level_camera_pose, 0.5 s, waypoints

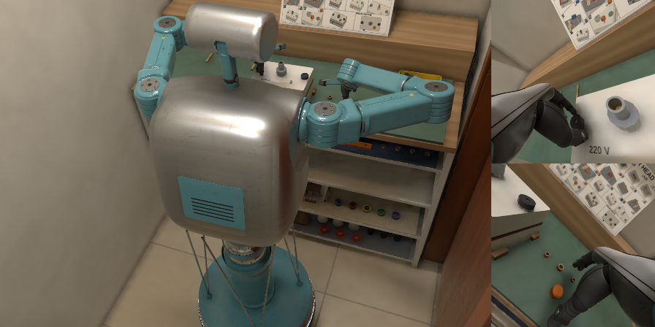R 242 1104 1248, 0 100 0, 32 0 95, 96, tips 15 -12 123, 21 102 125, 4 106 125. L -57 1053 1396, 1 100 1, 18 0 -98, 22, tips 16 -21 125, 15 -72 126, 6 -44 74. Base. Camera 1984, -8 74 66, 99 10 0
R560776562500600500532500595096t500500500i500500500m500500500 L486763599501600501518500402022t500500500i500500500m500500500 B500500500

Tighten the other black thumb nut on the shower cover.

Ri500503499 L486763599500600500543500410023i500499500
